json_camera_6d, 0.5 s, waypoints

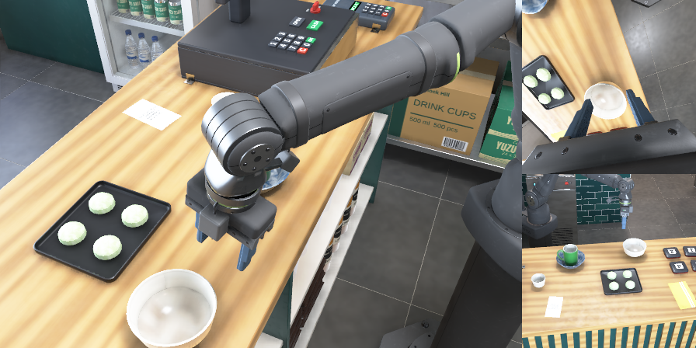R -53 103 724, -14 66 74, 81 51 -29, 62. Camera 729, -1 -74 -67
{"arm": {"position": [-0.053, 0.103, 0.724], "rotation": [0.570, -0.559, 0.602, 0.809, 0.509, -0.294], "gripper": 0.062}}

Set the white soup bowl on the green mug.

{"arm": {"position": [-0.064, 0.165, 0.687], "rotation": [0.571, -0.559, 0.602, 0.802, 0.536, -0.263], "gripper": 0.050}}
